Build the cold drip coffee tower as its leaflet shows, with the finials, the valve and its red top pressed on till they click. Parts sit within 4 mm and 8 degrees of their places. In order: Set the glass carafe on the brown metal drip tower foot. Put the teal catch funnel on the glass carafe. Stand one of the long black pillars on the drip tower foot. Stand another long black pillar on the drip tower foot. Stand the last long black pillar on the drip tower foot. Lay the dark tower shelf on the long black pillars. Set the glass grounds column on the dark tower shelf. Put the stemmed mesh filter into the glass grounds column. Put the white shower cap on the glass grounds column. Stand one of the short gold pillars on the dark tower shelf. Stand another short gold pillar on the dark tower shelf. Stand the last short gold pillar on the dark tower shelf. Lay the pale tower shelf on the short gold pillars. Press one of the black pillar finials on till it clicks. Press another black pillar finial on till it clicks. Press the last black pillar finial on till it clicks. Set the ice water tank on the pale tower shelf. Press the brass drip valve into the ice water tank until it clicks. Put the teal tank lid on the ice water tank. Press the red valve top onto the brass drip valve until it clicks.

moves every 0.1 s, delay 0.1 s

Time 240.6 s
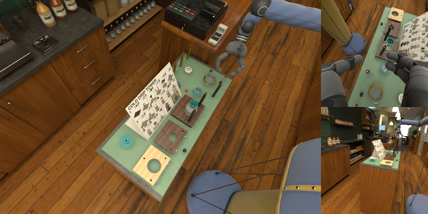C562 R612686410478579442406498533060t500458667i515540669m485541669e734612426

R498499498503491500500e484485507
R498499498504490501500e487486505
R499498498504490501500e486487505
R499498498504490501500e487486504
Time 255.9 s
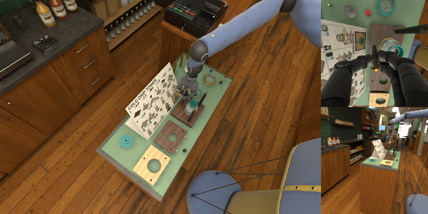C562 R556719389502600500582498443006t500483676i515517678m485507677e642585428

R500498498
R500498498
hold
hold
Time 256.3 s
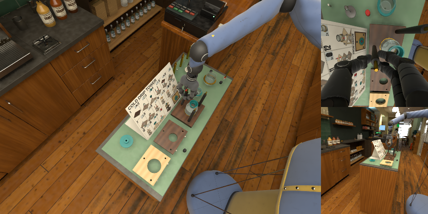C562 R556719389502600500582498443006t500483676i515517678m485507677e642585429

hold
hold
R500498499
hold
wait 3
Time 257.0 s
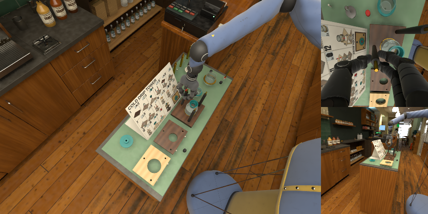C562 R556719390502600500582498443006t500483676i515517678m485507677e642585429

hold
hold
hold
R501502498
R501506498
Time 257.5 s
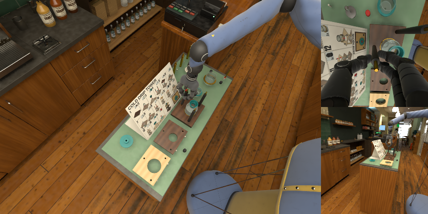C562 R556719390502600500582498443006t500483676i515517678m485507677e642585429

R501508498
R500507498
R500507498
R501506498
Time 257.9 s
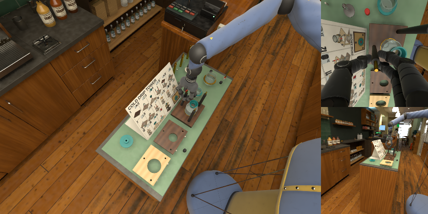C562 R556723390502600500582498442006t500483676i515517678m485507677e641588428

R501503499
hold
hold
hold
Rt500501500i500497499
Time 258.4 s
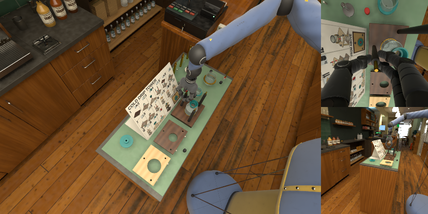C562 R556725390502600500582498443006t500483676i515517678m485507677e641589428

R500498498t500499500i500499500
Rt500498500i500502500m500502500
Rt500497500i500503500m500503500
Rt500497500i500504500m500505500
Rt500492500i500508500m500513501
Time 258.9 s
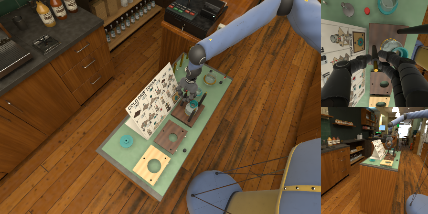C562 R556725390502600500582498443011t500481676i515519678m485509676e641589428

Rt500489500i500510500m500518501
Rt500492500i500507500
Rm500510501
hold
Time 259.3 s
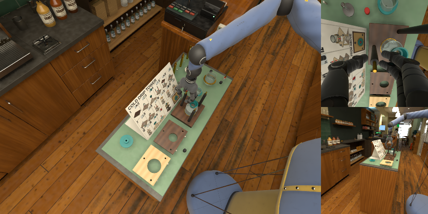C562 R556725390502600500582498443034t500471676i515528678m485525677e641589428

R500496499
R501488498
R500477497
R498466492e502482500
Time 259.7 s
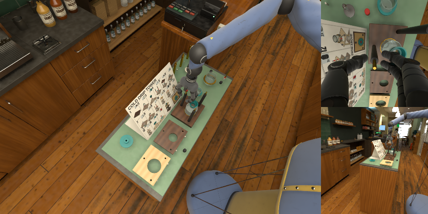C562 R556722389502600500582498443035t500470676i515528678m485528678e642588428

R496462487t500494500i500506500m500506500e496479497
R494467479t500492500i500508500m500508500
R491474474t500495500i500505500m500505500
R490484469t500490500i500510500m500511500
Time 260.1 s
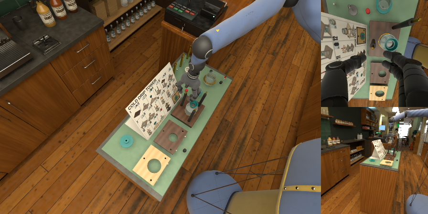C562 R553707383501600500582499443047t500465676i515534678m485534678e641579428

R488488465500500500500t500495500i500505500m500505500
R488493461t500488500i500512500m500512500
R488495459t500496500i500504500m500504500e472498487
R487495459500500501500t500489500i500511500m500511500
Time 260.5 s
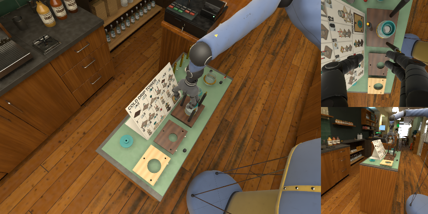C562 R548703367502600500582499442065t500456677i515543678m485543678e631578424

R487495459t500496500i500504500m500504500
R488497460t500488500i500512500m500512500
R489499463t500496500i500504500m500504500
R489503466t500489500i500511500m500511500e475505485
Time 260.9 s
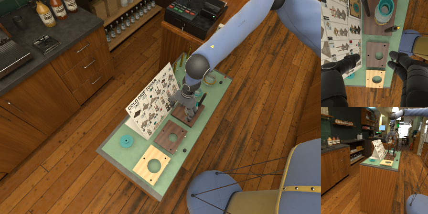C562 R542702351501600500582500442083t500446677i515552678m485552678e617577417

R491510469t500496500i500505500m500504500e478508487
R492518472500499501500t500489500i500512500m500512500
R493527476t500483500i500517500m500517500
R494537482t500476500i500524500m500524500
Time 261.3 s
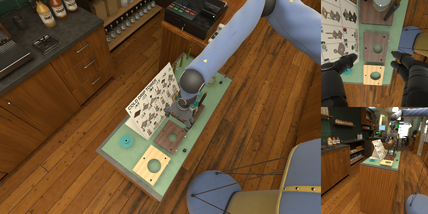C562 R537708338500600501582500443102t500437677i515562678m485561679e606581410

R496544488t500473499i500521500m500521500
R499547494t500482499i500513500m500513500e493533494
R501547498t500493500i500510499m500510499e496530496
R501543499t500498500e498528497
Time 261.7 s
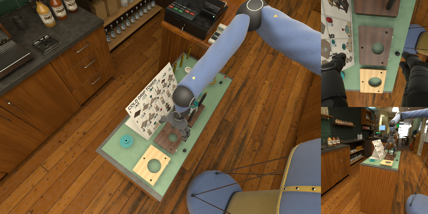C562 R535728334501600500582500443152t500408676i515586678m485586679e599594405

R502538499
R500526499
R501518498
R501507499
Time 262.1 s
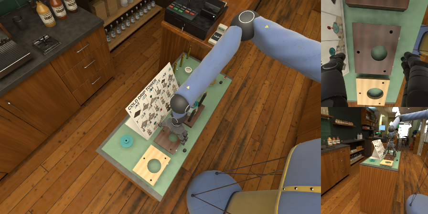C562 R536744334501600500582500443152t500407676i515591678m485591678e598605404

R500500499
hold
hold
R501505498500501500500
R502512498
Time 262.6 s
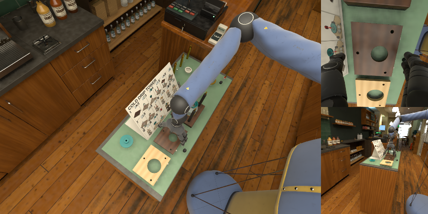C562 R535745334500600500582500443152t500407676i515591678m485591678e598607404

R502516498
R501516498
R501514498
R501511499
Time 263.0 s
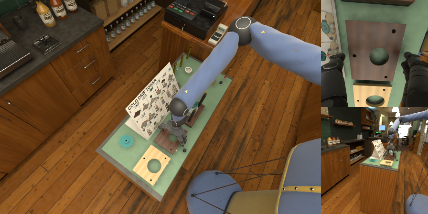C562 R536752334500600500582500442152t500407676i515591678m485591678e598611403

R501506499
hold
hold
Rt500505500i500495500m500495500
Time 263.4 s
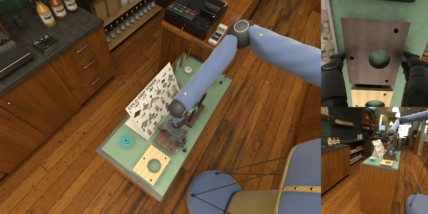C562 R536755334500600500582500442152t500407676i515591678m485591678e598614402

Rt500506500i500494500m500494500
Rt500505500i500494500m500495500
Rt500504500i500495500m500495500
Rt500499500i500494500m500495500
Ri500495500m500495500
